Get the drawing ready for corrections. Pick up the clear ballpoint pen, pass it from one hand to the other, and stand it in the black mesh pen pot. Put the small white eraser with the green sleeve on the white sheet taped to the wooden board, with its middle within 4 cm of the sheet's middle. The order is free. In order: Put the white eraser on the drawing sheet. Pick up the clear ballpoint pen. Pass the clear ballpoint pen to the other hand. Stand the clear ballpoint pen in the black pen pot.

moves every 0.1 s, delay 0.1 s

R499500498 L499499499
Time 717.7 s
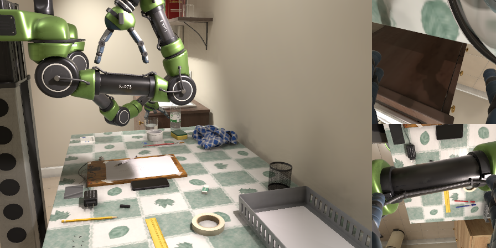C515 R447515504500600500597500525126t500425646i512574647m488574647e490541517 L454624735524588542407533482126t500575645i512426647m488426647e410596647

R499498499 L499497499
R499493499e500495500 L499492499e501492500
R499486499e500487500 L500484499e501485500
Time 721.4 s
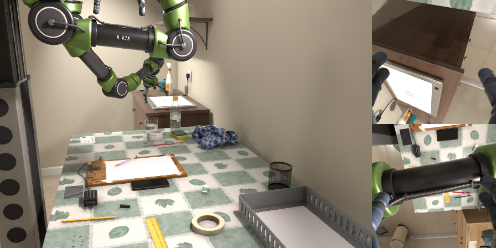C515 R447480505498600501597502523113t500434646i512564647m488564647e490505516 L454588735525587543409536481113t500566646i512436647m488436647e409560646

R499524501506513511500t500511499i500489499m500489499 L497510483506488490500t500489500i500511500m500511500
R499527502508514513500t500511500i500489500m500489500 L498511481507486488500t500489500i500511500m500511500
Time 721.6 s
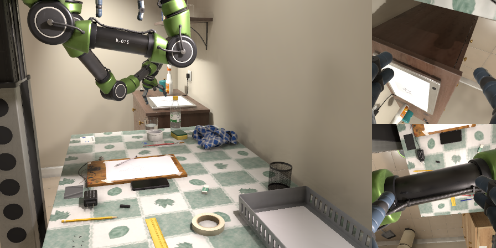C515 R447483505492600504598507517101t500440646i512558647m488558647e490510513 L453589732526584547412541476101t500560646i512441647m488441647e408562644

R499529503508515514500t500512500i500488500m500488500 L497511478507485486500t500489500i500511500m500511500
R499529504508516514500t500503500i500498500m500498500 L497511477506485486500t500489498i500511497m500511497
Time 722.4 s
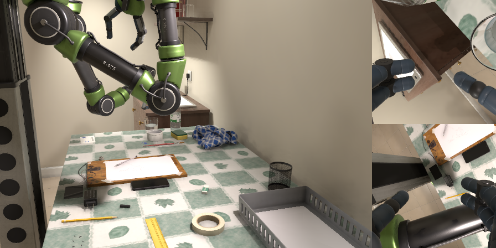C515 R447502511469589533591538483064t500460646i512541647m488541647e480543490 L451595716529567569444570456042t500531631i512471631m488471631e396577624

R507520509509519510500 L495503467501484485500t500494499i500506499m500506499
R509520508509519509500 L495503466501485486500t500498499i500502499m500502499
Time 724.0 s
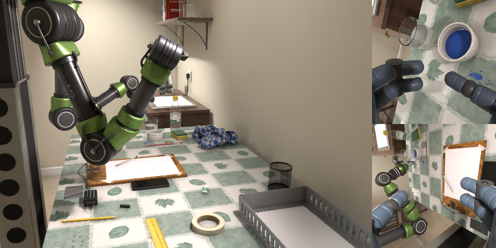C515 R479536520499568574523572434067t500457646i512542647m488542647e433578480 L444601660513568573539564433024t500521630i512480630m488480630e364583587

R536550496492519507500 L494507452486487490500
R535552495490518507500 L494508451485487491500
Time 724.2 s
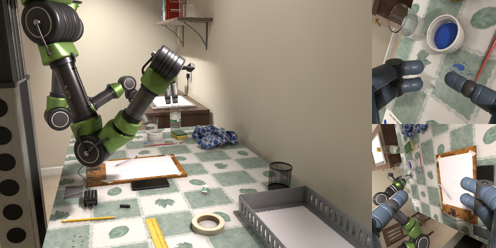C515 R485545520504570571511570430067t500457646i512542647m488542647e428580481 L443602652512572568548556432024t500521630i512480630m488480630e359583586

R533554496488516507500 L494508450484487492500
R531555497486514507500 L493509449483488493500
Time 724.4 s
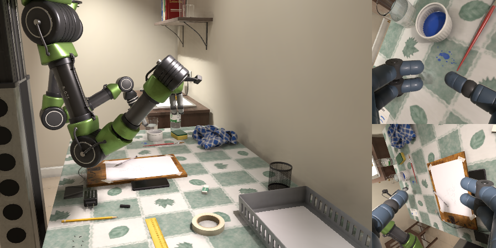C515 R492554518508575566500566425067t500457646i512542647m488542647e425581482 L442604643510578562556547432024t500521630i512480630m488480630e355582584

R528556498485512506500 L492510448483489494500
R527557499484510506500 L492510448482489495500
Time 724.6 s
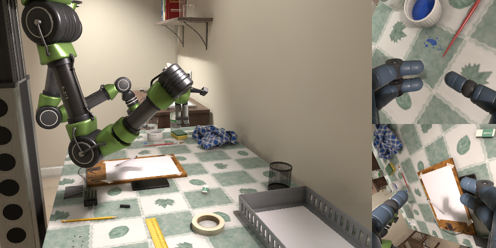C515 R497564518509580559491559420067t500457646i512542647m488542647e423582483 L441606634509583555563538432024t500521630i512480630m488480630e350581584

R524559501482508506500 L492510447482489496500
R523559503481506506500 L491511446481489497500
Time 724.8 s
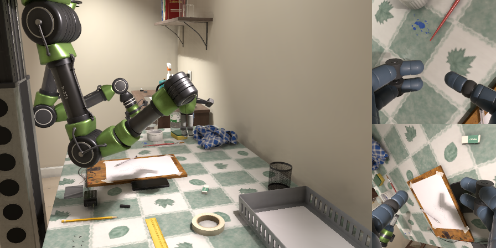C515 R502575517509586550484551416067t500457646i512542647m488542647e422582484 L439608624508588546569529433024t500521630i512480630m488480630e345579584

R523559505480504505500 L490512446481490498500
R523559507479501504500 L489513446480491499500
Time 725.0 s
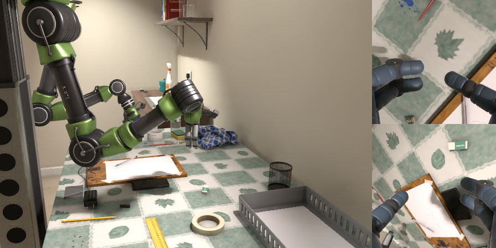C515 R506586517507592540479540411067t500457646i512542647m488542647e422582485 L438610614507593537573520435024t500521630i512480630m488480630e341578586

R521559509478499504500 L488515446480491500500
R519558511478498503500 L487517447480491502500
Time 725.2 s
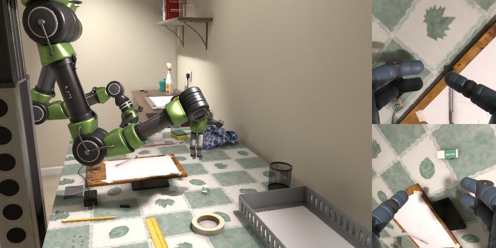C515 R510597518504596528478528407067t500457646i512542647m488542647e424582487 L436612605505596526577512437024t500521630i512480630m488480630e337577588

R515553511480497502500 L487520452482492502500
R511547509483497501500 L487521459484493502500
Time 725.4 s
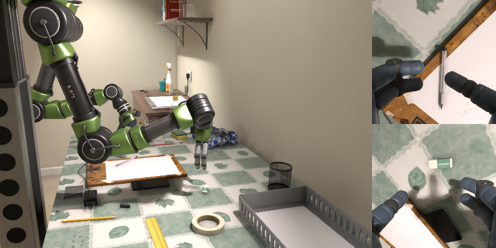C515 R514607520501599515478515403067t500457646i512542647m488542647e427581489 L434615595503599515580506441024t500521630i512480630m488480630e334575591

R506535506488497500500 L490518471488495502500
R502524503493498500500 L493513481492497501500
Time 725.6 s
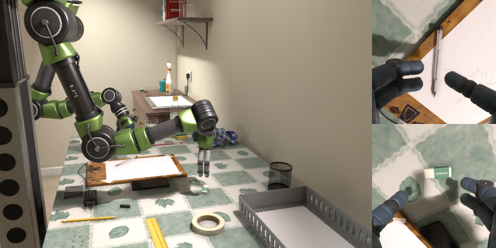C515 R516616521500600505480505402067t500457646i512542647m488542647e429580490 L432619588501600506583502444024t500521630i512480630m488480630e331574594

R500512502497499499500 L496507490
hold
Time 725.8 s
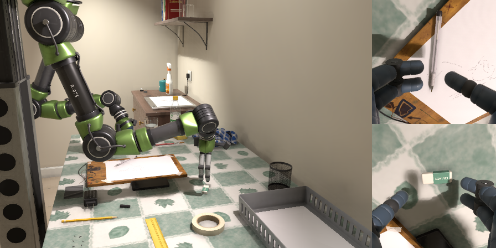C515 R516620521499600501482501402067t500457646i512542647m488542647e429580491 L431622585500600501584500445024t500521630i512480630m488480630e330574595

hold
L499500500
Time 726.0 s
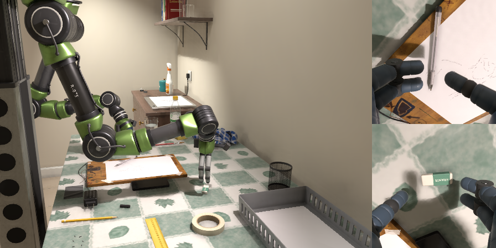C515 R516620522500600500482500402067t500457646i512542647m488542647e429580491 L431622584501600501584500445024t500521630i512480630m488480630e329573595

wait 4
R499498499
hold
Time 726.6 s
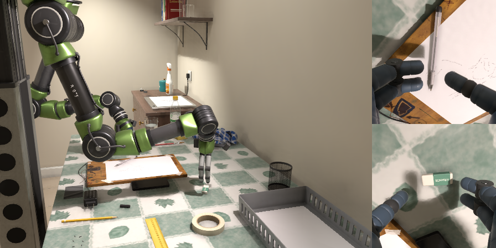C515 R516620522500600500482500402067t500457646i512542647m488542647e429580491 L431622584501600501584500445024t500521630i512480630m488480630e329573595

hold
hold
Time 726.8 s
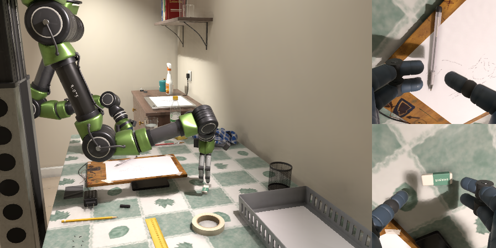C515 R516620521500600500482500402067t500457646i512542647m488542647e429580491 L431622584501600501584500445024t500521630i512480630m488480630e329573595

R499504500 L499504499
R499509500 L498510499500500501500
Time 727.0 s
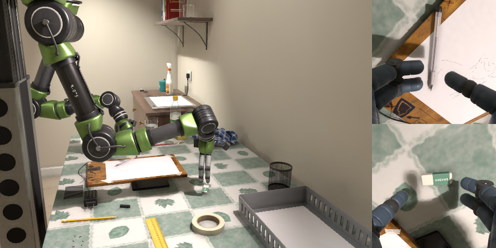C515 R516620521500600500482500402067t500457646i512542647m488542647e429580491 L431622584501600501584500445024t500521630i512480630m488480630e329573595

R499519499 L497519499
R499526498500501500500 L497526499
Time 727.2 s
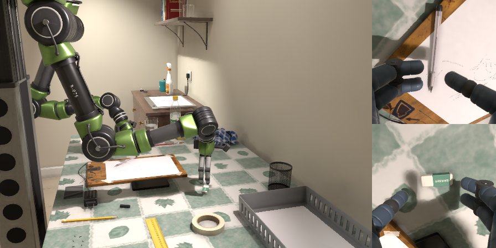C515 R516622521500600500482500402067t500457646i512542647m488542647e429580491 L430624584500600501584500445024t500521630i512480630m488480630e329573595

R498529497 L497527498
R499525498 L498523498499500500500
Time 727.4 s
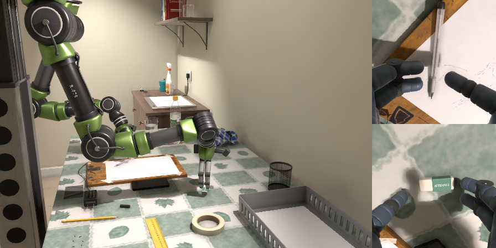C515 R516627521500600500481500402067t500457646i512542647m488542647e428580491 L430629584499600501584501445024t500521630i512480630m488480630e329573595

R499516499 L498515499
R500508499 L499508500
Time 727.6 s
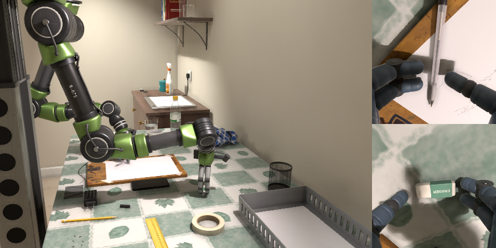C515 R516632521500600500481500402067t500457646i512542647m488542647e427581491 L430633583499600500584501445024t500521630i512480630m488480630e329573596

hold
hold
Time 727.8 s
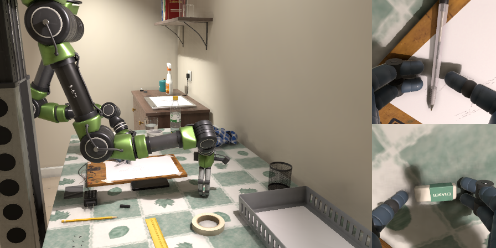C515 R516633521500600500481500402067t500457646i512542647m488542647e427581491 L430634583499600500584500445024t500521629i512480630m488480630e329573595

hold
hold
hold
L499501500
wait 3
Rt500505500i500495500m500495500 Lt500496500i500505500m500505500
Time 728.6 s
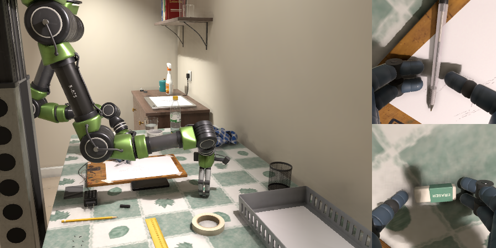C515 R516633520500600500481500402067t500457646i512542647m488542647e427581491 L430634583500600500584500445024t500521629i512480630m488480630e329573595

hold
Rt500505500i500495500m500495500 L499500500t500495500i500505500m500505500
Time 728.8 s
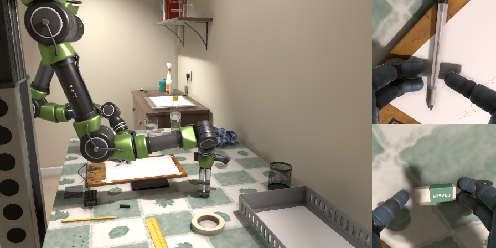C515 R516633520500600500481500402063t500460646i512540647m488540647e427581491 L430634583500600500584500445020t500520629i512482630m488482630e329573595

Rt500505500i500495500m500495500 Lt500501500i500505500m500505500
Rt500505500i500495500m500495500 Lt500501500i500505500m500505500
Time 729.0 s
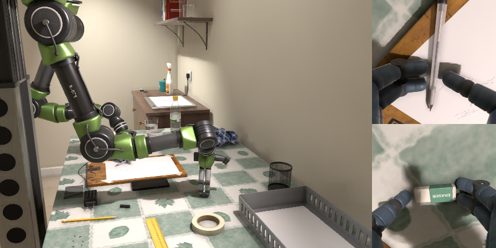C515 R516633520500600500481500402057t500462646i512537647m488537647e427581491 L430634583500600500584500445015t500518629i512485630m488485630e329573595

Rt500505500i500495500m500495500 Li500505500m500505500
R499500500t500501500i500495500m500499500 Li500505500m500505500
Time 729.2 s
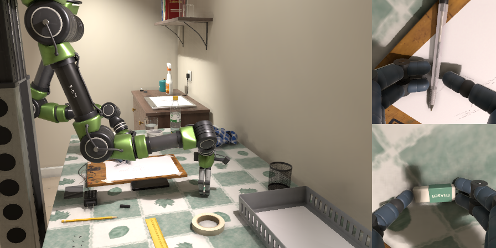C515 R516633521500600500481500402053t500465646i512534647m488535647e427581491 L430634583499600500584500445013t500519629i512488631m488488631e329573595

Rt500503500i500498500m500498500 Li500505500m500505500
R499501500t500506498i500497499m500496499 Li500505500m500505500
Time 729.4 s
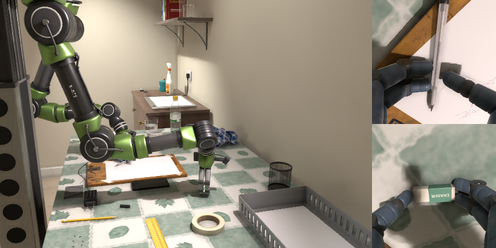C515 R516633521500600500481500402052t500465646i512534647m488534647e427581491 L430634583499600500584500445011t500519629i512491631m488491631e329573595

Li500505500m500505500
R499501500t500507499i500496499m500495499 Li500505500m500505500
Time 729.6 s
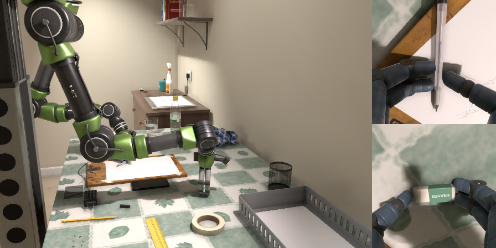C515 R516633521500600500481500402051t500466645i512534647m488534647e427581491 L430634583499600500584500445008t500519629i512494631m488494631e329573595

Li500505500m500505500
Rt500506500 Lt500498499i500501499m500501499
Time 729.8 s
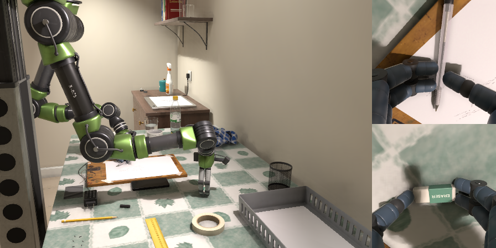C515 R516633521500600500481500402051t500466645i512534646m488534646e427581491 L430634583499600500584500445005t500519629i512497631m488497631e329573595

Ri500495500 Lt500495498i500502498m500502498
L499501500
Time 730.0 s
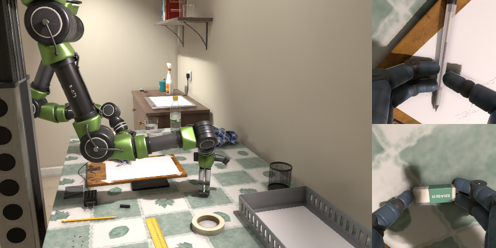C515 R516633521500600500481500402051t500466645i512534646m488534646e427581491 L430634583499600500584500445004t500518629i512498630m488498630e329573595

Lt500496499
hold
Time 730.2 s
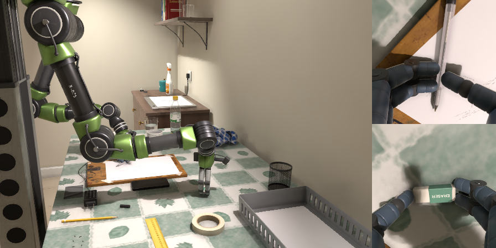C515 R516633521500600500481500402051t500466645i512534647m488534646e427581491 L430634583499600500584500445002t500517628i512498630m488498630e329573595

L499501500
hold
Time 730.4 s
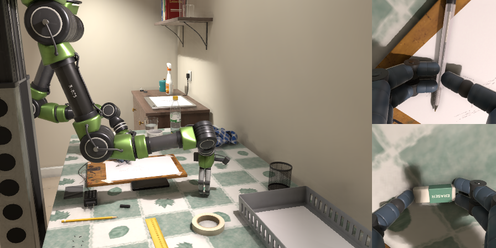C515 R516633521500600500481500402051t500466646i512534647m488534646e427581491 L430634583499600500584500445002t500517629i512498630m488498630e329573595

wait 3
L499500500
L500497500
R499499500 L502491500500501500500
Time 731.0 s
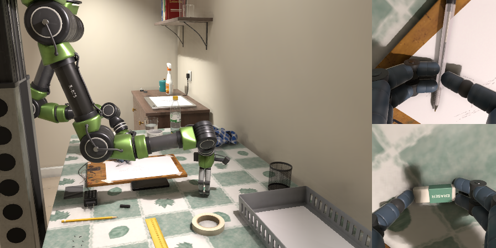C515 R516633521500600500481500402051t500466646i512534647m488534646e427581491 L430634583499600500584500445002t500517629i512498630m488498630e329573595

R498496500 L505482502499502499500
R494488502501498500500 L511471505497504496500
